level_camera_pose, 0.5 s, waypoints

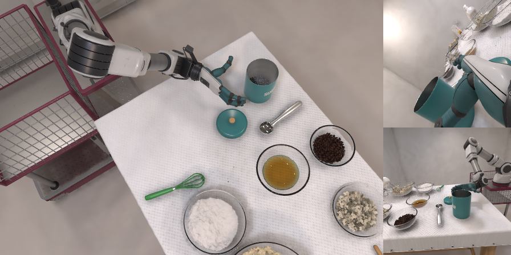R 92 1002 572, 98 9 20, 20 0 -98, 96, tips 16 -36 106, 21 130 107, 4 131 108, -13 131 104. Camera 1975, -7 93 37, 100 7 0
R523750393598509520520500402096t500500500i500500500m500500500r500500500

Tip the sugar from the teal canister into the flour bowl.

R542757396i500500501
